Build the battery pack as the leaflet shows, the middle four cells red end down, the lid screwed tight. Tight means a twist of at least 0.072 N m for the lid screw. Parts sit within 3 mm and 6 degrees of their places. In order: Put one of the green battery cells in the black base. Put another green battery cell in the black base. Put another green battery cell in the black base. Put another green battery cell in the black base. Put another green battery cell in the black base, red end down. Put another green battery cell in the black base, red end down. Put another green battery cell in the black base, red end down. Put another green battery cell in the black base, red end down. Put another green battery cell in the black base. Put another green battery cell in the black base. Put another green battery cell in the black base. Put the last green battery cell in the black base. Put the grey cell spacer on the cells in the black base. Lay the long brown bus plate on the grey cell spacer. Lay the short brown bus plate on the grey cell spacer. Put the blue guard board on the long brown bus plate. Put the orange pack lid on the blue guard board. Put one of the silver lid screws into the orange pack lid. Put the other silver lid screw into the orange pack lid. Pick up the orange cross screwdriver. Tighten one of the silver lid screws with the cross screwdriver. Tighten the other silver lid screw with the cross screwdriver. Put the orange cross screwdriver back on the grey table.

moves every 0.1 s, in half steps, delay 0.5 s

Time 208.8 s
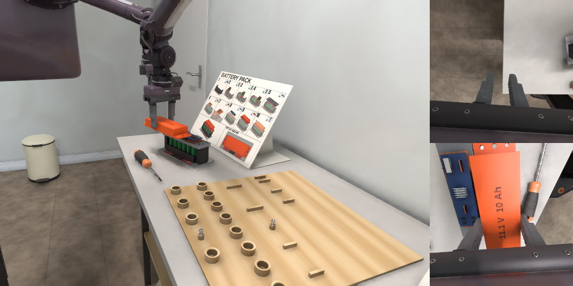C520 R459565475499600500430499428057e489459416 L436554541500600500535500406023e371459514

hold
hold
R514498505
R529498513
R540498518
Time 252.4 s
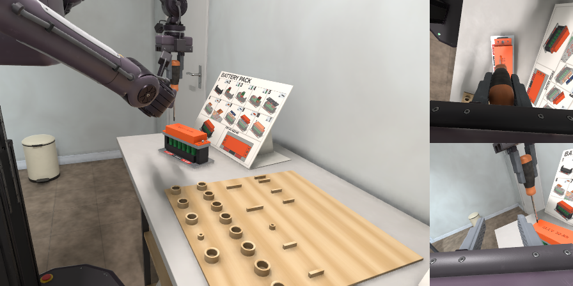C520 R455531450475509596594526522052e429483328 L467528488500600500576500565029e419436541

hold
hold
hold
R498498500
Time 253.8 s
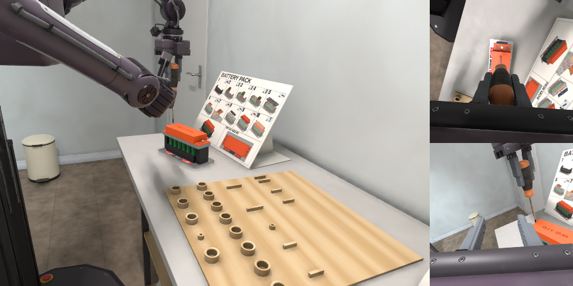C520 R455531449475509596594526522052e429483327 L464531493501600501570499571029e417438545

L496512500500508500500
L496508502500548500500e503494494
L496508504498592500500e499486492
L496510502498612500500e497484492
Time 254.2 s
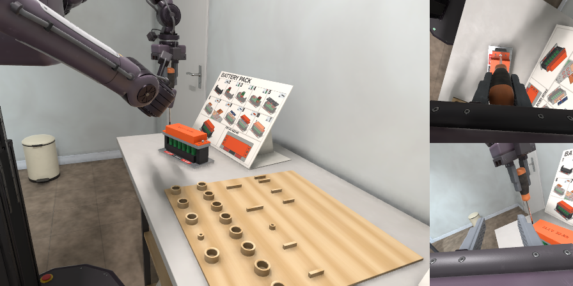C520 R455531449475509596594526522052e429483327 L462536496501600501570499571029e416440548

L496510502500614500500e499484488
R500500502 L496510502500616500500e499484488
L496510502500616500500e499484486
L496508502500616500500e500482484
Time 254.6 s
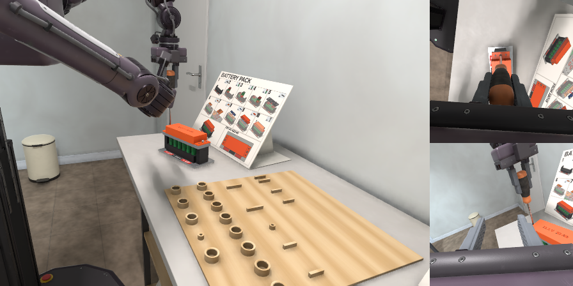C520 R454531449475509596594526522052e429483327 L462537495501600501586498552029e416440547

L496508502500608500500e502484484
L496508502500566500500
L496508502500524500500
hold
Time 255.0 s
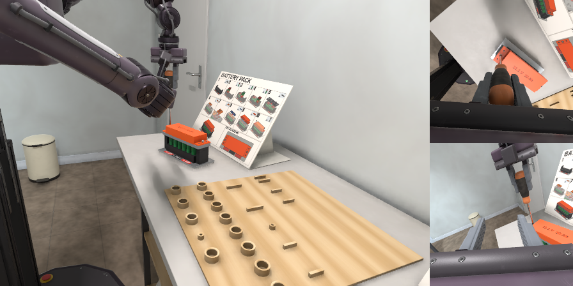C520 R455531449475509596594526522052e430483328 L462537495502600500595498468029e415435545

hold
L496506502500544500500e503514506
L496504502500590500500
L496504504498604500500e504510504
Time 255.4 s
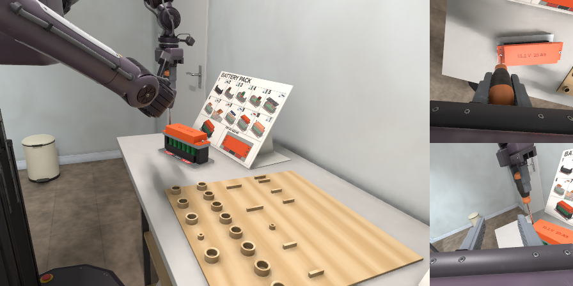C520 R455531449475509596594526522052e430483328 L462537495501600499559499419029e414431543

L496504502500606500500
L496504502500606500500e506508501
L496504502500606500500
L496504502500606500500e506506499
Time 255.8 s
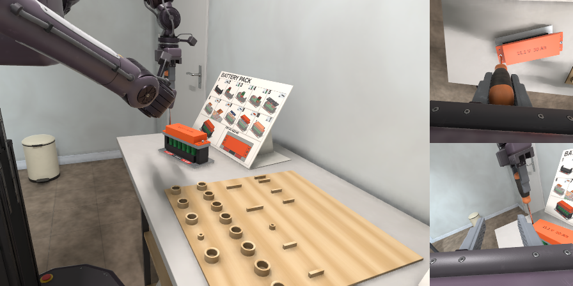C520 R455532449475509596594526522052e430483328 L462537495501600499538499407029e414432543

L496504502500606500500
L496504504500606502500e507500495
L496504504500606502500e506508499
L496504502500606500500
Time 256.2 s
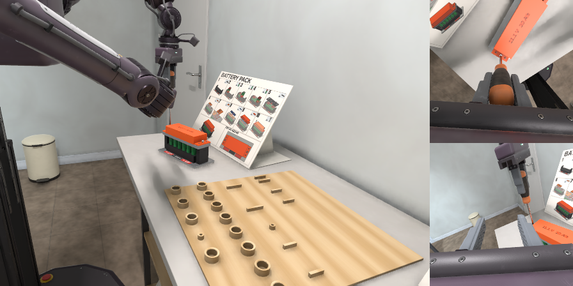C520 R455531449475509596594526522052e429483328 L462537495500600499460499408029e414432543

L496504502500606500500e507504495
L496504502500608500500
L496502504500598500500
L496498502500548500500
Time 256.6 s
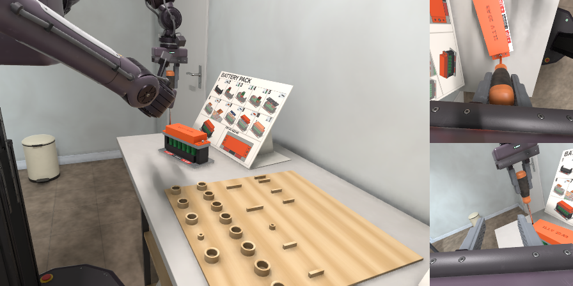C520 R455531449475509596594526522052e430483328 L462537495499600499406499466029e415432543

L498492502502496500500
L498492502500470502500
L496496502500458500500
L496498502500430500500
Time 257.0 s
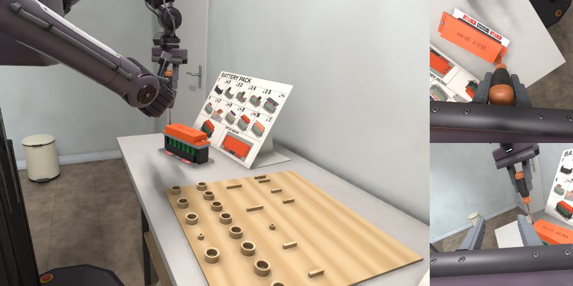C520 R455531449475509596594526522052e429483327 L462537495499600500410499543029e415431542

L498498502500400500500
L498500500500386500500
L498500500500384500500
L498498502500384498500e502524516
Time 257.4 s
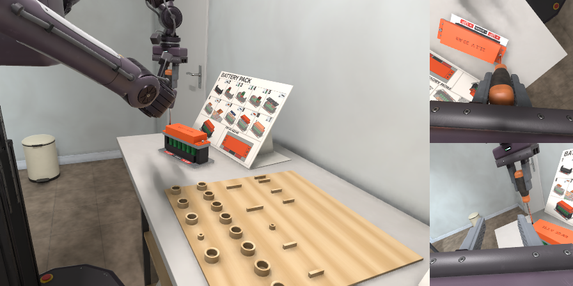C520 R455531449475509596594526522052e429483327 L462537495498600500409498540029e414430541

L496498502500382498500
L496500502500384500500e503518510
L496500502498384500500e501510506
L498498502500384500500
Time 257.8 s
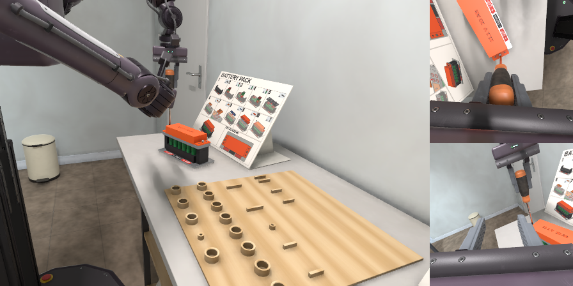C520 R455531449475509596594526522052e429483327 L462537495499600499406498467029e415435545

L498498500500382500500
L498498500500382500500e505522507
L498500502500384500500e504512502
L496500502500384500500e502496496
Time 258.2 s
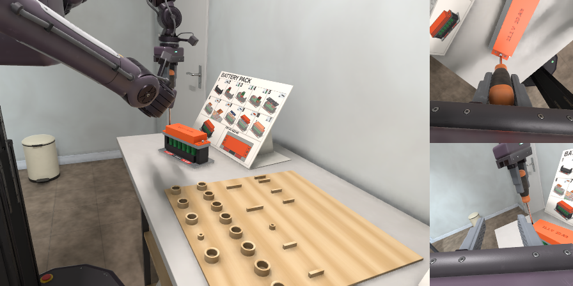C520 R455531449475509596594526522052e429483327 L462537495500600499467499406029e415440549

L496498502500382500500e502496496
L496498502500382500500e503492492
L498498502500382500500e505498494
L498498500500384500500e504500496
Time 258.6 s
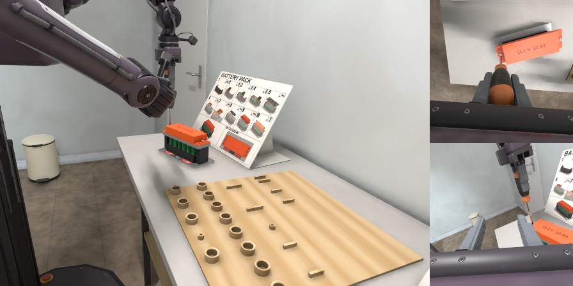C520 R455531449475509596594526522052e429483327 L462537495501600499553499415029e416444550

L498498502500384500500e505496492
L498498502500382500500e505498494
L496500502500382500500e503494494
L496504502500384500500
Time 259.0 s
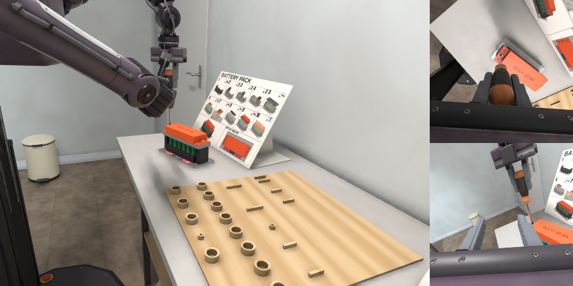C520 R455531449475509596594526522052e429483327 L461537496502600500599499488029e416443550

L498506502500400500500e508514501
L498506502500480500500
L496506502500560500500
L496506502500560498500
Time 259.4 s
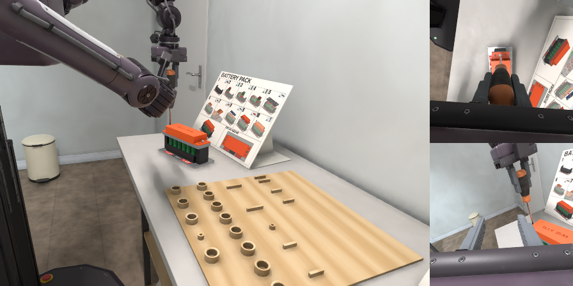C520 R455531449475509596594526522052e429483327 L462537496501600501571499570029e416443549

L496506502500524500500
L498504502
hold
L496504502500510500500
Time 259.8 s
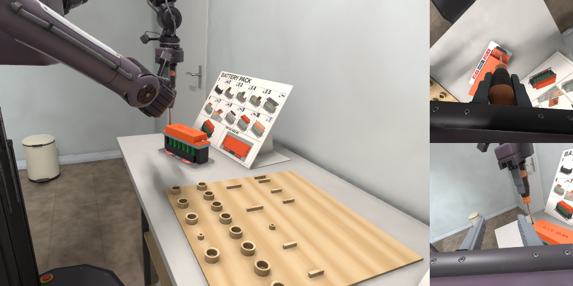C520 R455531449475509596594526522052e429483328 L462537495500600501539499592029e417443549

L496504502500550500500e499490494
L496504504500592500500
L496504502500610500500e497480492
L498504502500614500500
